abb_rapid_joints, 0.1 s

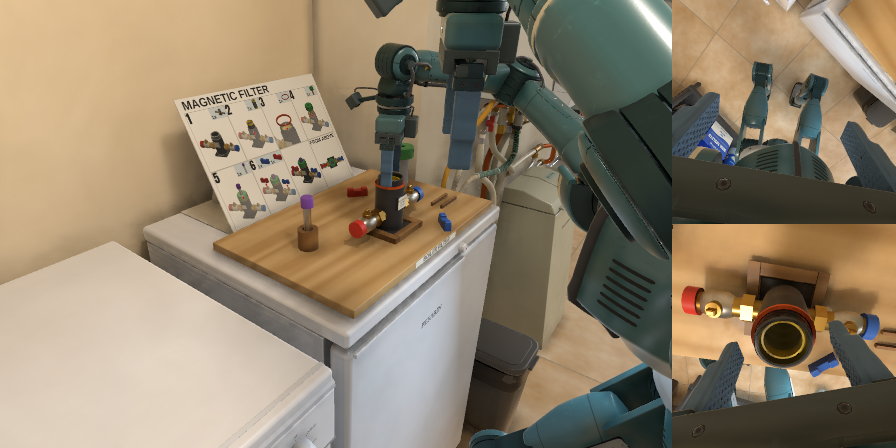R joints 131 59 -113 101 -68 100 47, 425 -315 143, 0 0 -100, -13 -99 0, 78. L joints 136 22 -84 82 133 -115 73, 345 75 331, 0 0 -100, 0 -100 0, 110. Torso joints 255. Base. Camera 391 572 474, 14 -88 -45, -99 -16 0
T_ROB_R: MoveAbsJ [131.4,59.4,-112.7,100.7,-67.6,99.7,46.7], vmax, fine, tool0;
T_ROB_R: g_MoveTo 77.8;
T_ROB_L: MoveAbsJ [136.1,21.6,-83.9,82.2,133.1,-115.1,73.2], vmax, fine, tool0;
T_ROB_L: g_MoveTo 110.0;
Set_torso [255.2];
Set_base [0.0,0.0,0.0];

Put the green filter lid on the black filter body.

T_ROB_R: MoveAbsJ [132.3,59.3,-111.5,98.5,-67.0,102.3,42.3], vmax, fine, tool0;
T_ROB_L: MoveAbsJ [136.1,21.6,-83.9,82.1,133.1,-115.1,73.2], vmax, fine, tool0;
Set_base [-0.2,0.0,0.0];
